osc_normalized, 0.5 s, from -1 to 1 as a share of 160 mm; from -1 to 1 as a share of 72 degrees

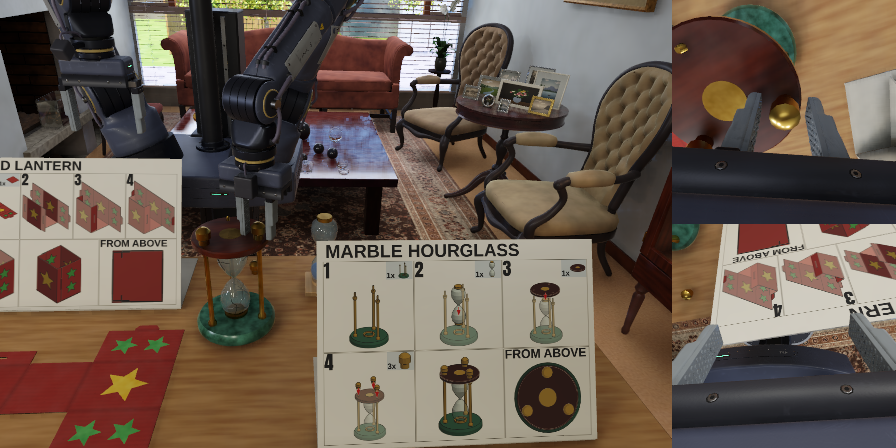R 349 -93 348, 0 0 -100, 0 -100 0, 110. L 484 200 213, 0 0 -100, 29 96 0, 38. Base. Camera 1221 332 615, -89 0 -46, -2 100 3

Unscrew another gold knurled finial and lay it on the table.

[0.000, 0.000, 0.000, 0.000, 0.000, 0.000, -1.00, -0.002, 0.004, -0.007, 0.000, -0.005, 0.000, 1.00, 0.000, 0.000, 0.000]
